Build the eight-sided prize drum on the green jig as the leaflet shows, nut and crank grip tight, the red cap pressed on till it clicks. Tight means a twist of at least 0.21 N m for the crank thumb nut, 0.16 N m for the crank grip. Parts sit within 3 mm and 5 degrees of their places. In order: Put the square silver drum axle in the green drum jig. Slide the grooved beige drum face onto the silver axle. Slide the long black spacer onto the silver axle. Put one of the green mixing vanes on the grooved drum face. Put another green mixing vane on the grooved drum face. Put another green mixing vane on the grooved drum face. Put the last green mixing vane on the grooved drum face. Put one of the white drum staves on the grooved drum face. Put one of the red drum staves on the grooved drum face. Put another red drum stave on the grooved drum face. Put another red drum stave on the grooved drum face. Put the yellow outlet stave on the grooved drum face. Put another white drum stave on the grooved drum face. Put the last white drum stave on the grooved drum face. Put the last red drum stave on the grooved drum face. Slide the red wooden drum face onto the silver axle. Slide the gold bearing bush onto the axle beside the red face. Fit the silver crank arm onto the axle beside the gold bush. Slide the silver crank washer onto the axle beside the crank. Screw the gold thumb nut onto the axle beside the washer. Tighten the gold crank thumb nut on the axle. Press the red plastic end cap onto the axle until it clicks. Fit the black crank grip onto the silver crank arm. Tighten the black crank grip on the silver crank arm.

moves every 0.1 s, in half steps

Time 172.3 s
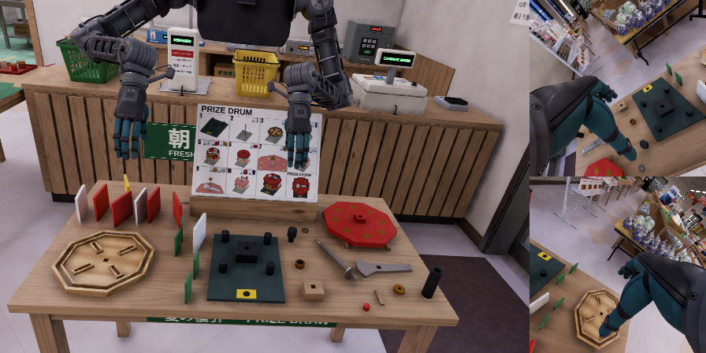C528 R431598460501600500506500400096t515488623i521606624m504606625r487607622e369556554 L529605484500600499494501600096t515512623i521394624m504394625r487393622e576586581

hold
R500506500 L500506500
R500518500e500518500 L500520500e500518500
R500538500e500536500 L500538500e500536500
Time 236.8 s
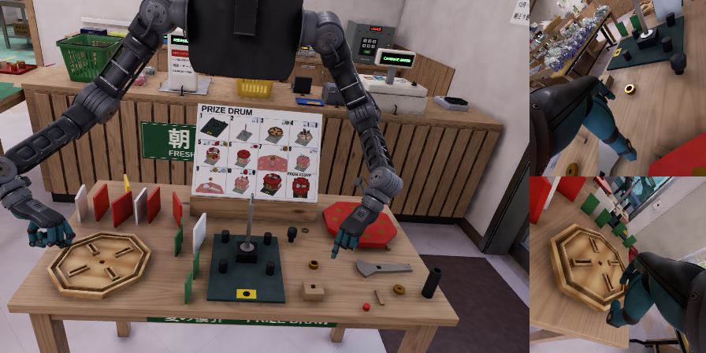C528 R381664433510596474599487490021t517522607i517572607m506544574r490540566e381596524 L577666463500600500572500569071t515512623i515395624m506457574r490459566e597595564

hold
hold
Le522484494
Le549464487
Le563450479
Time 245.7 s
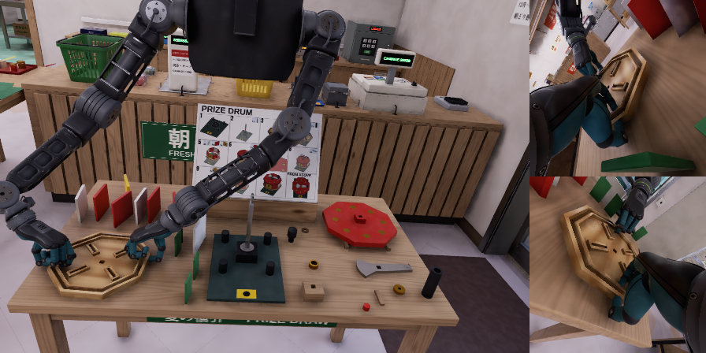C528 R381680433510596474599487490010t517529606i518564607m506544570r490540562e385596515 L434680444490596474599512508010t517473606i518438607m506457572r490460564e528592499

R502480501m500500497 L505480499i502514493m500500497r500500497
R501456498m500500497r500500497 L505456496t502485493i503516492m500500497r500500497
R500434496 L501434494498500499500m500500497
R499420497498500499500t501514493i502485492m500500497r500501497 L502418497m500500497r500500497
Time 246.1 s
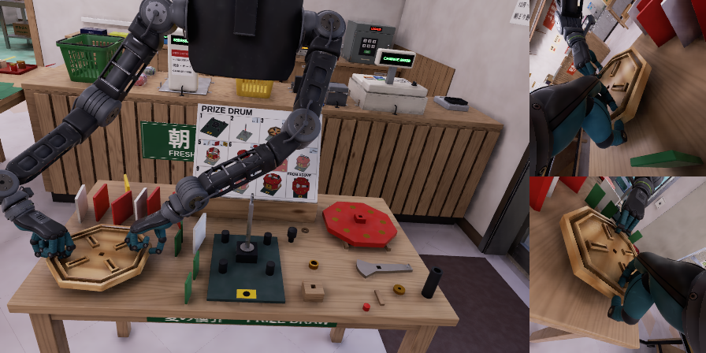C528 R381672432509596474599488490009t518529607i519563608m506544567r490540559e383597520 L435672444491596474599511507010t517472607i518438608m506457569r490460561e534591496

R503412499 L504410500e552482470
R509404501m500500497r500501498 L511406502m500500497r500499497e553478469
R514400499 L515404502e552480475
R522404502501498498500m500501498r500501499 L522408506502498501500m500500497r500499498e552486482
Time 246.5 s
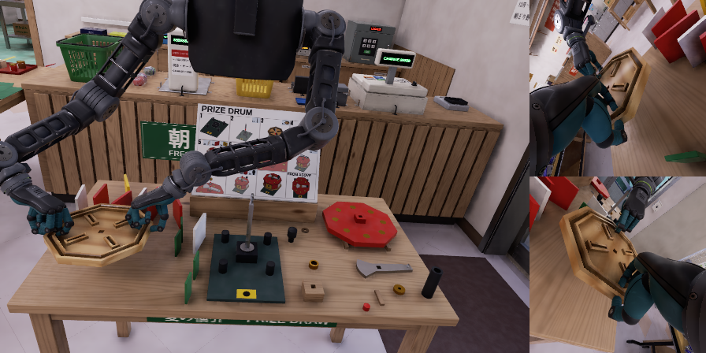C528 R383651433509596474599488490009t517529607i518563608m506544564r490542557e379596528 L437651445491596473599511508009t517472607i518437608m506457565r490459557e545588491

R530410504 L530410508
R542414504 L543416506
R553420505 L553420508500498500500i503517490m500499499r500499499
R565430508 L565430512
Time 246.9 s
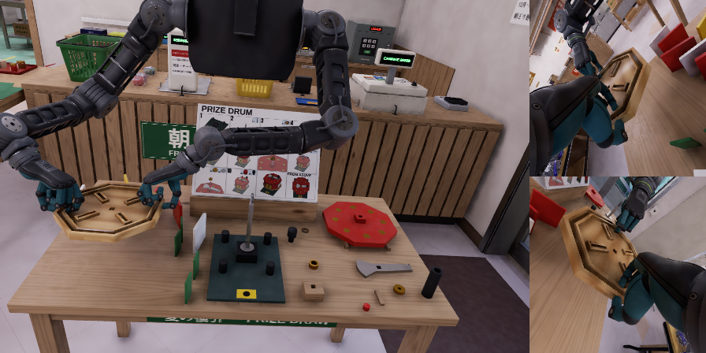C528 R391636434510596474599487491010t517529607i518563608m506545563r490542556e377595532 L445636446491596473599511508009t518471607i519437608m506456564r490458556e557585489

R573438510499498497500 L573440515503496499500e576496510
R580448510 L580450514e579496516
R584454510501498498500 L583456516
R587460509 L588462517500500500500
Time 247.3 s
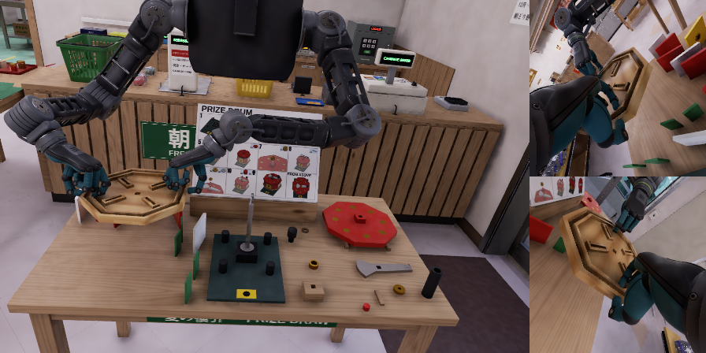C528 R409624437511596475599487493010t517529607i518563608m506545563r490542556e378597534 L462624450492596474599511511009t519471607i522438609m506456563r490457556e573583491

R591466512 L590468516
R590472513498500499500 L590472516500498500500
R592476513 L592476517
R592478513501498498500 L592478517
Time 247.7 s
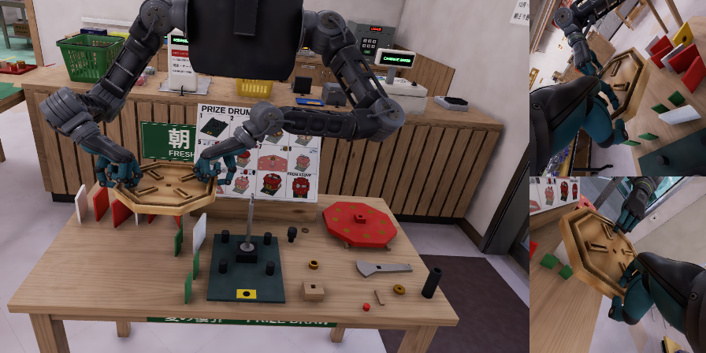C528 R427619440511596474599487494010t517529607i518564608m506545563r490542556e382599534 L481619454492596473599511512009t519471607i522438609m506456563r490457556e590579497

R593480511501498498500e531518486 L592480517
R593482511e536518486 L593482515500498500500
R595486512e537518485 L594486518
R597488513500500500500e536516482 L596488519
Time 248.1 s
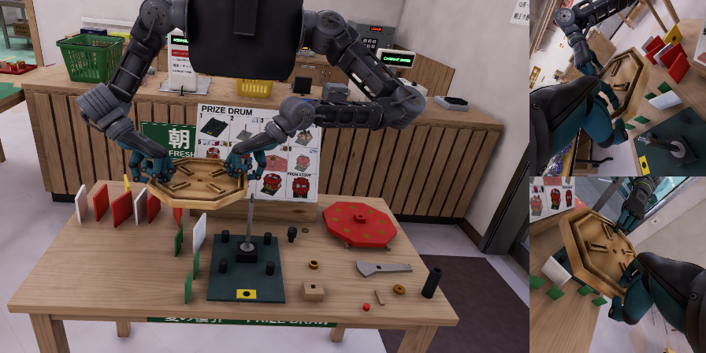C528 R444616443511596475599487495010t517529607i518564608m506545563r490542556e388602532 L497615457493596473599511513009t519471607i522438609m506456563r490457556e607571507

R598490511500498500500e540516479 L594490518503498499500
R596492510e542514480 L595492516
R595496512e545516482 L595496516
R594502514 L593504515
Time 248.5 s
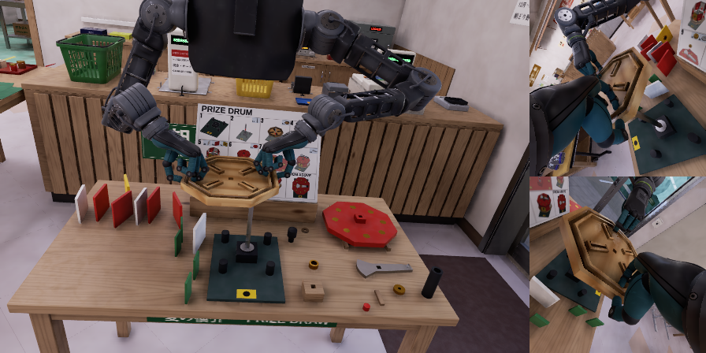C528 R466614446511596475599487496010t517529607i518563608m506545563r490542556e396605528 L519614462493596474598511514009t519471607i522438609m506456563r490457556e620560520

R590514513 L590514516
R571522509 L572524512t501487492m500499499
R543530506 L544530507500500500500
R518526501 L519526504
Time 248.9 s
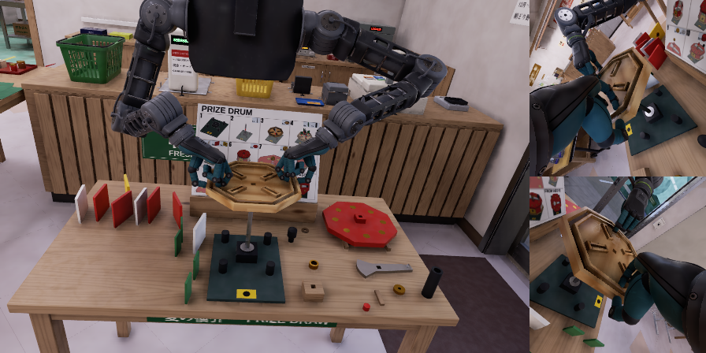C528 R478619448511596475599487496010t517529607i518564608m506545563r490542556e403608527 L531619464493596474598511514010t519471607i522438609m506455562r490457556e626552531

hold
R501504498
hold
hold
R498504499 L498504499502500501500
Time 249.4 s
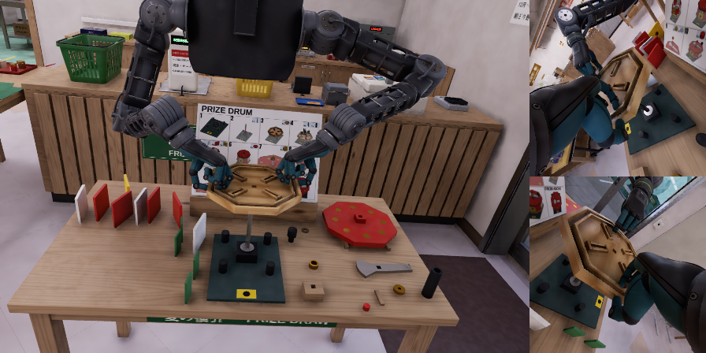C528 R479620448511596475599487496010t517529607i518564608m506545563r490542556e403608527 L531620464493596474598511514010t519471607i522438609m506455562r490457556e626552531

R497510501503500499500 L498510499
R497512501504502500500 L499514502503500502500
R499512502 L499514502t502487492
R500516500 L500516500
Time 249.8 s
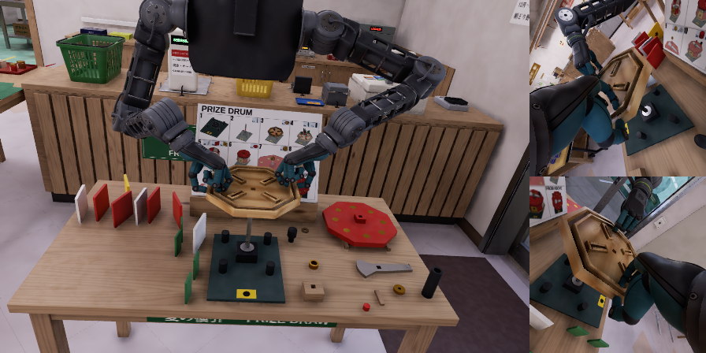C528 R478622449511597477599488495010t517529607i518564608m506545563r490542556e403608528 L531622464492597476598511514010t519471607i522438609m506455562r490457556e626553531

R500522500e506504510 L500522500
R498528499e506504513 L500528500
R500530500 L500530500502500501500
R500528500 L500526500
